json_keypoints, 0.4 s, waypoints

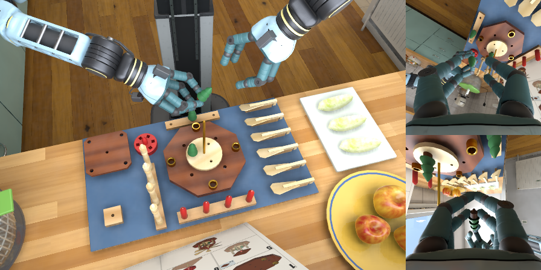R 449 9 151, 16 82 -55, -98 20 1, 0, tips 19 -4 131, 19 8 131, -19 14 131, -19 -12 131. L 446 103 245, -3 -57 -82, 81 47 -36, 40, tips 19 28 131, 19 -28 131, -19 -28 131, -19 28 131. Base. Camera 886 -4 738, -51 4 -86, 8 100 0
{"right": {"points": [429.6, -90.1, 216.5, 459.0, 6.6, 151.0, 439.4, 10.6, 151.2], "thumb": [18.9, -3.8, 130.5], "index": [18.6, 7.5, 130.8], "middle": [-18.6, 13.9, 130.9], "ring": [-18.6, -12.0, 131.0]}, "left": {"points": [449.9, 171.5, 343.8, 469.9, 117.2, 234.5, 421.5, 89.2, 255.9], "thumb": [18.6, 27.7, 130.9], "index": [18.6, -28.4, 130.8], "middle": [-18.6, -28.3, 130.8], "ring": [-18.6, 28.3, 130.8]}, "base": [0.0, 0.0, 0.000]}

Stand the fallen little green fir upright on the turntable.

{"right": {"points": [429.4, -90.1, 216.1, 458.9, 6.6, 150.7, 439.3, 10.6, 150.8], "thumb": [18.9, 3.4, 127.2], "index": [18.6, -3.3, 125.8], "middle": [-18.6, 1.3, 126.2], "ring": [-18.6, 0.5, 126.0]}, "left": {"points": [438.5, 159.2, 335.8, 456.1, 99.8, 231.3, 432.3, 75.7, 247.7], "thumb": [18.6, 20.5, 129.9], "index": [18.6, -18.2, 129.3], "middle": [-18.6, -18.2, 129.3], "ring": [-18.6, 18.4, 129.2]}}
